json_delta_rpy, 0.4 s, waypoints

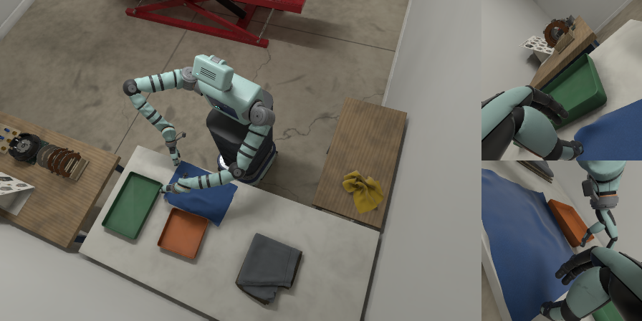R 441 -137 88, 7 5 -100, 81 58 8, 36, tips 13 15 104, 18 64 105, 3 64 105. L 624 -67 88, 14 -20 -97, -54 80 -24, 36, tips 13 -15 105, 18 -63 106, 3 -64 106. Base. Camera 639 628 1580, -24 -28 -93, -55 83 -10

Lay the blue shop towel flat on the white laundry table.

{"right": {"position": {"x": 1.1, "y": -1.6, "z": 4.1}, "rotation": {"roll": 0.0, "pitch": 0.0, "yaw": 0.2}, "thumb": {"thumb_x": 0.0, "thumb_y": 0.1, "thumb_z": 0.0}, "index": {"index_x": 0.0, "index_y": -0.1, "index_z": 0.0}, "middle": {"middle_x": 0.8, "middle_y": -0.4, "middle_z": -0.4}}, "left": {"position": {"x": -6.2, "y": 4.5, "z": 4.6}, "rotation": {"roll": -0.1, "pitch": 0.2, "yaw": -0.2}, "thumb": {"thumb_x": 0.0, "thumb_y": -0.3, "thumb_z": 0.0}, "index": {"index_x": 0.0, "index_y": 0.1, "index_z": 0.0}, "middle": {"middle_x": 0.0, "middle_y": 0.1, "middle_z": 0.0}}, "base": {"forward": 0.1, "left": -0.1, "turn_left": 0.0}}
